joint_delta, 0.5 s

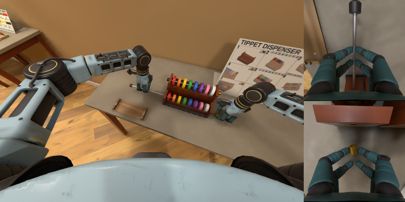R joints 80 94 -100 121 81 -70 47, 351 -388 16, 2 5 -100, 95 -32 0, 18, tips 19 -18 130, 19 16 130, -19 11 128, -19 -10 129. L joints 85 18 -95 79 87 -82 -139, 509 43 54, -1 -1 -100, 94 -35 0, 2, tips 19 9 131, 19 -9 131, -19 -9 130, -19 9 131. Torso joints 705. Base. Head 0 58. Camera 122 -2 540, 53 0 -85, 0 -100 0

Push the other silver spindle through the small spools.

R500500500500500500500485t500504499i500492497m500500500r500500500 L500491501500499499509498t500487495i500521489m500521488r500480489 B500500500
